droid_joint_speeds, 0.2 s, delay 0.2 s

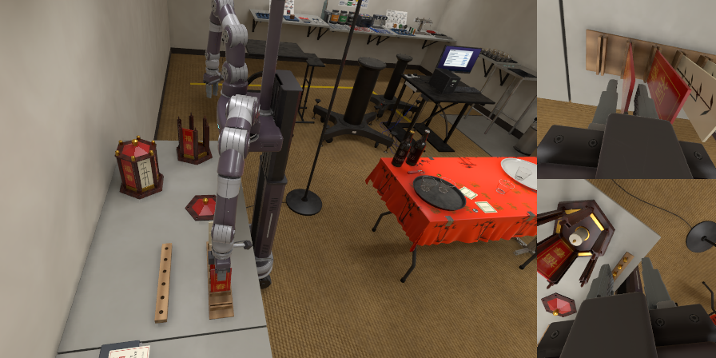R joints 68 5 39 121 0 15 -23, 155 -424 336, 0 0 -100, -71 -70 0, 40. L joints 76 65 21 68 0 25 -76, 171 629 149, 0 0 -100, -1 -100 0, 26. Torso joints 919. Base. Camera 240 1241 1105, -22 -74 -63, -97 19 13

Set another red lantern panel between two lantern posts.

[0.00, 0.00, 0.00, 0.00, 0.00, 0.00, 0.00, 0.57, 0.00, 0.01, -0.01, -0.01, 0.00, 0.01, 0.00, 0.73, 0.000, 0.000, 0.000, 0.00]
